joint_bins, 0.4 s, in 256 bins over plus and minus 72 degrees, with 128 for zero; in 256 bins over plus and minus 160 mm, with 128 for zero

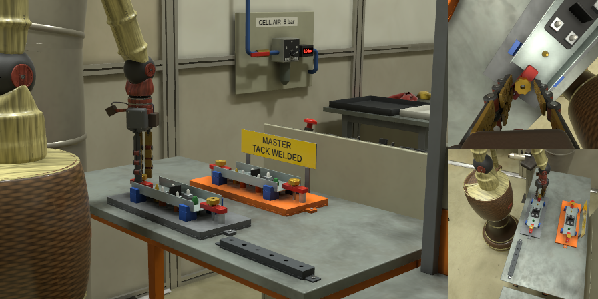R joints -24 3 43 110 1 24 60, 403 168 78, -1 0 -100, -60 -80 1, 40. Torso joints 287. Base. Camera -264 -1592 530, 45 87 -20, 89 -46 0

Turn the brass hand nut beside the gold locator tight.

127 128 128 128 125 128 44 77 128 128 128 128
